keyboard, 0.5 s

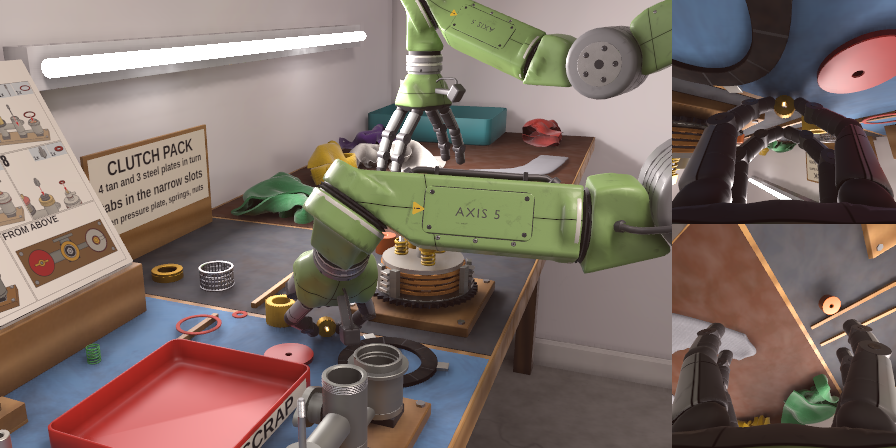R 145 250 1172, 0 100 0, -81 0 -59, 126, tips 18 -74 147, 18 74 146, -18 74 146, -18 -74 147. L -19 365 800, -13 74 66, -98 0 -19, 18, tips 18 17 146, 18 -17 146, -18 -7 143, -18 6 142. Base. Camera 391, 0 29 96, 100 1 0

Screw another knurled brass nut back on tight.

L> r3 z2 thumb 0 11 4 index 0 -16 6 middle 0 -4 1 ring 0 4 1
